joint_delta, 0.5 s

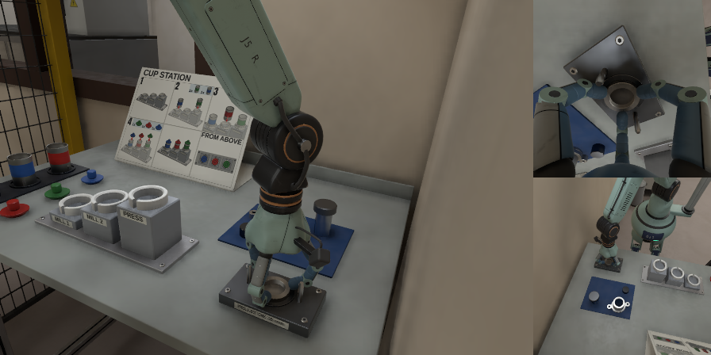R joints 34 30 111 8 33 -157, 366 -258 877, 0 0 -100, -44 90 0, 44, tips 0 -31 133, 26 15 133, -25 14 133. Torso joints 275. Camera -54 -390 1259, 86 32 -40, 36 -93 5

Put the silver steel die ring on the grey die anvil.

R500502500500498500504t500498503i502501500m498501500
